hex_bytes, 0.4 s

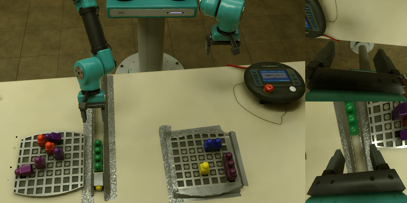R -211 1049 642, 5 85 -53, -100 0 -9, 61. L 274 915 873, 0 100 0, -100 0 -2, 94. Camera 1168, 1 83 56, 100 -1 0

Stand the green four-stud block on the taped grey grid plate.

89A7F3A6F8049407E2649800801800800800800000
